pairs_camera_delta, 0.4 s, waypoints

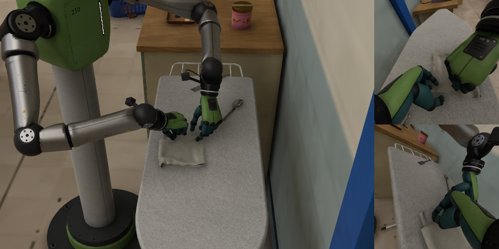R -44 37 1609, 7 66 75, 73 -54 41, 0, tips 14 41 123, 17 50 125, 7 44 64, -10 42 57, -22 42 52. L 28 29 1612, -41 70 58, -38 -71 59, 17, tips 15 -24 124, 15 -69 126, 7 -43 74, -10 -40 66, -21 -39 60. Camera 1924, -1 -78 -62

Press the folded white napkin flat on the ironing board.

R: position x=+0 y=+2 z=+1 rotation rx=+0.1 ry=+0.0 rz=+0.0 thumb thumb_x=+3 thumb_y=+17 thumb_z=-6 index index_x=+3 index_y=-18 index_z=-8 middle middle_x=+0 middle_y=+1 middle_z=-2 ring ring_x=+0 ring_y=+1 ring_z=-2 little little_x=+0 little_y=+0 little_z=-1 | L: position x=+3 y=+0 z=+2 rotation rx=+0.2 ry=-0.1 rz=+0.1 grip=+1 thumb thumb_x=+0 thumb_y=+0 thumb_z=+0 index index_x=+0 index_y=-1 index_z=+0 middle middle_x=+0 middle_y=+0 middle_z=+0 little little_x=+0 little_y=+0 little_z=+0
